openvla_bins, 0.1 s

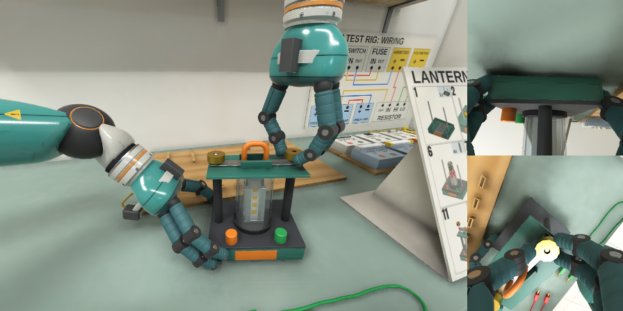R 85 -8 267, 0 92 40, 72 28 -63, 17, tips 0 -17 145, 12 17 146, -12 16 146. L -29 116 315, 72 63 29, -1 -41 91, 103, tips 0 61 145, 12 -59 147, -12 -59 147. Base. Head -16 24. Camera 1077, 0 -91 -41

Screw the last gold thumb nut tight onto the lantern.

129 128 128 128 165 144 3 128 128 128 128 128 128 128 128 128 128 128 128 128 128 128 178 128 128 128 128 128 128 128 128 128 128 128 128 128 128
